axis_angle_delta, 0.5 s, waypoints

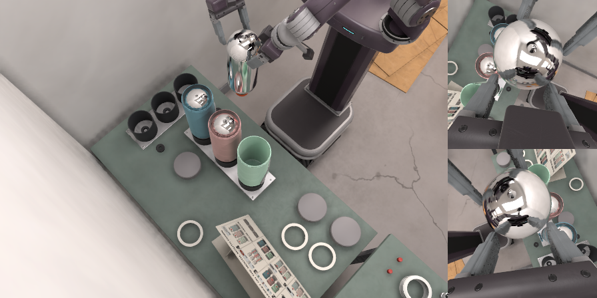R 470 -139 655, 11 47 -87, 98 -22 1, 75. L 469 -37 652, 12 -46 -88, -97 -25 -1, 75. Base. Camera 966 370 1574, -22 -27 -94, -71 70 -4

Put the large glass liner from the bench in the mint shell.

right position: 0.0 0.7 0.0; rotation: 0.87 0.03 0.50 1.3; gripper: 7.2
left position: 0.0 -0.7 0.1; rotation: -0.78 -0.04 -0.62 1.5; gripper: 7.2
base: 1.9 2.6 0.0
